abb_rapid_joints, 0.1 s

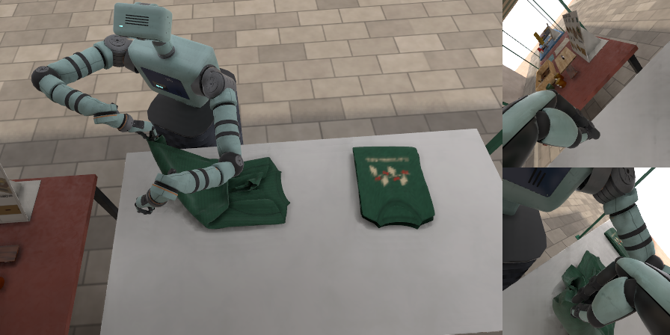R joints 109 41 -76 107 147 -67 -23, 341 61 242, -1 0 -100, -55 84 0, 0, tips 11 28 104, 18 38 104, 3 39 104. L joints 65 48 -12 82 120 -119 13, 584 233 244, -1 1 -100, -49 87 1, 0, tips 9 -44 102, 17 -36 103, 3 -47 105. Torso joints 214. Base. Camera 820 760 1284, -43 -24 -87, -44 90 -4
T_ROB_R: MoveAbsJ [109.2,41.0,-76.4,107.1,147.3,-67.4,-23.5], vmax, fine, tool0;
T_ROB_R: g_MoveTo 0.0;
T_ROB_R: Set_thumb [11.2,28.0,104.4];
T_ROB_R: Set_index [17.7,38.1,104.1];
T_ROB_R: Set_middle [2.8,39.2,104.4];
T_ROB_L: MoveAbsJ [65.3,47.5,-11.5,82.1,119.6,-119.1,12.9], vmax, fine, tool0;
T_ROB_L: g_MoveTo 0.0;
T_ROB_L: Set_thumb [9.2,-43.9,101.8];
T_ROB_L: Set_index [16.5,-36.4,103.3];
T_ROB_L: Set_middle [2.9,-47.3,104.6];
Set_torso [214.3];
Set_base [0.0,0.0,0.0];

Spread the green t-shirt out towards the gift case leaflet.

T_ROB_R: MoveAbsJ [109.0,41.2,-76.4,107.1,147.5,-67.6,-23.7], vmax, fine, tool0;
T_ROB_R: g_MoveTo 0.2;
T_ROB_R: Set_thumb [14.4,48.9,96.4];
T_ROB_R: Set_index [15.8,25.6,97.5];
T_ROB_R: Set_middle [3.8,34.0,101.7];
T_ROB_L: MoveAbsJ [65.6,47.3,-11.7,81.8,119.4,-119.1,12.9], vmax, fine, tool0;
T_ROB_L: Set_thumb [14.8,-57.1,95.3];
T_ROB_L: Set_index [16.1,-28.0,99.2];
T_ROB_L: Set_middle [3.6,-41.8,101.9];
Set_base [-0.2,0.3,0.0];
